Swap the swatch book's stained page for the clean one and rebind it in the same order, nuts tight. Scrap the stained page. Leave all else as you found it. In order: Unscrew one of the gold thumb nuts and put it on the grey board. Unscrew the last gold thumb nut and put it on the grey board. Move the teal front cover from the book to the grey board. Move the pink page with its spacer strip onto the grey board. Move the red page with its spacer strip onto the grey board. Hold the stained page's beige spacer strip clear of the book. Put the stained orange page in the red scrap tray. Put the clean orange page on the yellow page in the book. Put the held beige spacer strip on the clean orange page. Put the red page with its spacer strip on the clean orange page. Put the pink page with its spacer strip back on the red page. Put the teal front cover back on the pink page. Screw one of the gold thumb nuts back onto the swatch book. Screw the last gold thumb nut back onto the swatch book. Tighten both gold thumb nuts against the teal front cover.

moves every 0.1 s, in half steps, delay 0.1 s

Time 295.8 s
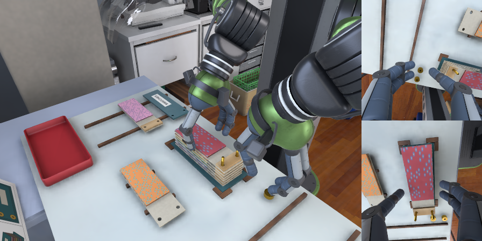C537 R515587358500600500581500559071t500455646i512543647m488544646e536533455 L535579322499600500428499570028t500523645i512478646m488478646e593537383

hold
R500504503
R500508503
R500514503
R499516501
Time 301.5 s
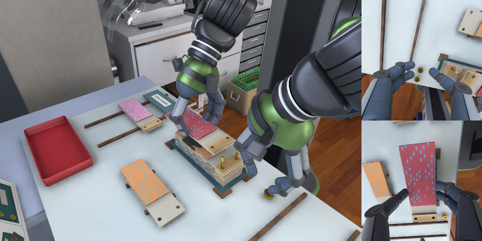C537 R509581361500600500580500560052t500466645i512534647m488534646e534533457 L535579322499600500428499570028t500523645i512478646m488478646e593537383

R459500526
R454498527
R450498529
R447500529
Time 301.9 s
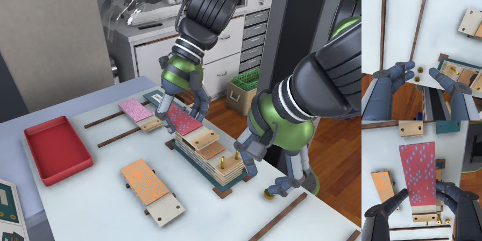C537 R501581365500600500580500559052t500466645i512534647m488534646e533534460 L535579322499600500428499570028t500523645i512478646m488478646e593537383

R444500532
R443500533
R441498534
R441498531
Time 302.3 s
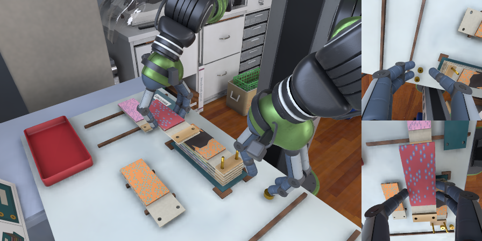C537 R491582370500600500580500560052t500466645i512534647m488534646e531535463 L535579322499600500428499570028t500523645i512478646m488478646e593537383

R441498531
R443498533
R441498534
R441498531
